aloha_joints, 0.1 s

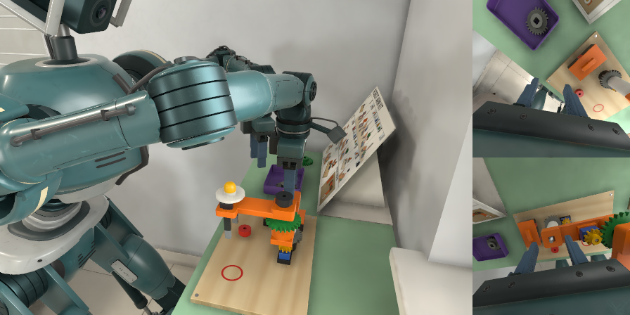R joints 108 -4 -104 77 -69 77 -103, 434 107 894, 2 6 -100, 0 -100 -6, 52. L joints 97 72 -92 132 95 -92 89, 331 269 872, 0 0 -100, 49 -87 0, 50. Torso joints 279. Base. Camera 483 -530 1253, -23 88 -42, 97 25 0
[1.697, 1.256, -1.608, 2.303, 1.655, -1.610, 1.562, 0.45, 1.889, -0.065, -1.812, 1.345, -1.201, 1.340, -1.797, 0.48, 0.279, 0.000, 0.000, 0.000]

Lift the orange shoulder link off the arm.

[1.697, 1.256, -1.608, 2.303, 1.655, -1.610, 1.562, 0.45, 1.865, -0.062, -1.829, 1.349, -1.220, 1.320, -1.799, 0.48, 0.279, 0.000, 0.000, 0.000]
